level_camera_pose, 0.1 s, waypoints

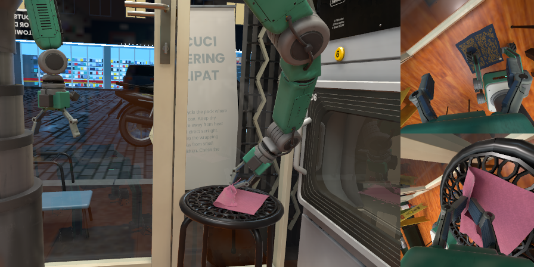R 119 313 963, -57 77 28, 69 64 -33, 3. L -429 181 950, 0 100 0, 98 0 -18, 116. Base. Camera 811, 1 16 99, 100 -4 0
R530578491443577528569564467003 L393545488500600500598500482116 B500500500

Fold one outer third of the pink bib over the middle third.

R530578491444578527570563466000
